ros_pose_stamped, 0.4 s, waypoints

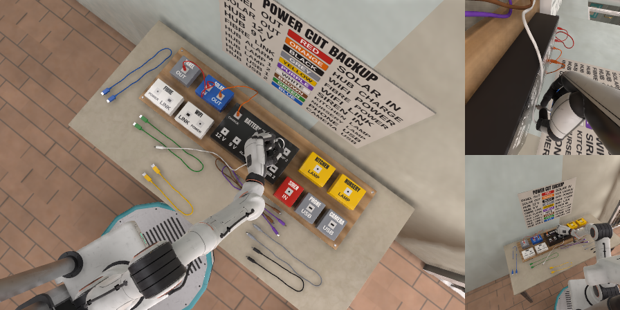R 790 166 96, 90 5 -43, -3 100 4, 0, tips 21 54 153, 26 79 156, 9 64 89, -15 60 80, -31 59 73. Base. Camera 529 49 1277, 7 13 -99, 86 -51 0
pose: {position: {x: 0.7899, y: 0.1659, z: 0.0957}, orientation: {x: -0.002, y: 0.846, z: 0.026, w: 0.533}}
gripper: {position: 0.0000}
thumb: {thumb_x: 0.0212, thumb_y: 0.0538, thumb_z: 0.1534}
index: {index_x: 0.0261, index_y: 0.0786, index_z: 0.1561}
middle: {middle_x: 0.0092, middle_y: 0.0639, middle_z: 0.0893}
ring: {ring_x: -0.0146, ring_y: 0.0603, ring_z: 0.0799}
little: {little_x: -0.0309, little_y: 0.0592, little_z: 0.0725}
base: {forward: 0.0000, left: 0.0000, turn_left: 0.000}

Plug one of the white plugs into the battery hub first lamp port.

pose: {position: {x: 0.7889, y: 0.1643, z: 0.0835}, orientation: {x: -0.002, y: 0.847, z: 0.025, w: 0.531}}
thumb: {thumb_x: 0.0263, thumb_y: 0.0676, thumb_z: 0.1462}
index: {index_x: 0.0288, index_y: 0.0635, index_z: 0.1478}
middle: {middle_x: 0.0092, middle_y: 0.0640, middle_z: 0.0893}
ring: {ring_x: -0.0149, ring_y: 0.0608, ring_z: 0.0795}
little: {little_x: -0.0303, little_y: 0.0592, little_z: 0.0726}
